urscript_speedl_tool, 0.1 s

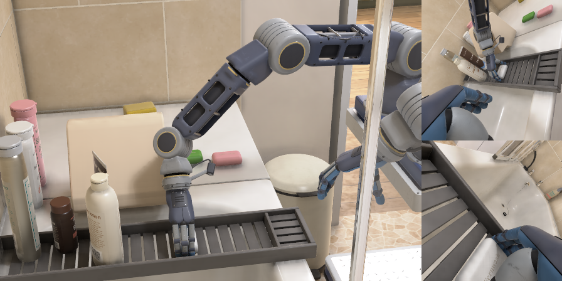R -72 842 1155, 0 100 0, 14 0 -99, 81, tips 13 -11 103, 18 88 105, 3 84 106, -11 84 103. L 244 621 984, 0 100 0, 93 0 -37, 81, tips 13 10 103, 18 -89 104, 3 -89 105, -11 -90 102. Camera 869, -1 46 89, 100 2 0

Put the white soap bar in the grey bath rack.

speedl(in_tool([0.000, 0.000, 0.000, 0.00, 0.00, 0.00]), a=5) # right
rq_move(0) # right
set_thumb([0.000, -0.021, -0.007]) # right
set_index([0.000, 0.012, -0.006]) # right
set_middle([-0.003, 0.019, 0.000]) # right
set_ring([0.000, 0.018, -0.001]) # right
speedl(in_tool([0.000, 0.000, 0.000, 0.00, 0.00, 0.00]), a=5) # left
rq_move(0) # left
set_thumb([0.000, 0.000, 0.000]) # left
set_index([0.000, 0.000, 0.000]) # left
set_middle([0.000, 0.000, 0.000]) # left
set_ring([0.000, 0.000, 0.000]) # left
